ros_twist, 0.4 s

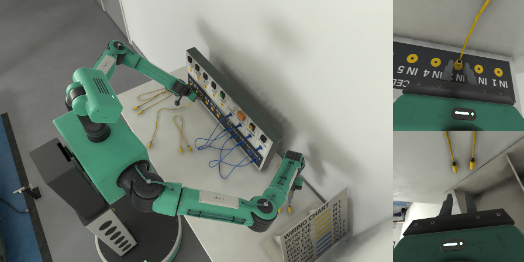R 584 -554 906, -47 -43 -77, 67 -74 0, 30. L 713 225 872, 64 -9 -76, 13 99 0, 26. Base. Camera -26 -627 2127, 37 43 -82, 77 -64 0

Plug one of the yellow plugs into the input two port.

right_twist: {linear: {x: 0.000, y: 0.000, z: 0.000}, angular: {x: 0.00, y: 0.00, z: 0.00}}
right_gripper: {position: 0.030}
left_twist: {linear: {x: -0.103, y: 0.015, z: 0.096}, angular: {x: 0.00, y: 0.00, z: 0.00}}
left_gripper: {position: 0.026}
cmd_vel: {linear: {x: 0.000, y: 0.000}, angular: {z: 0.000}}
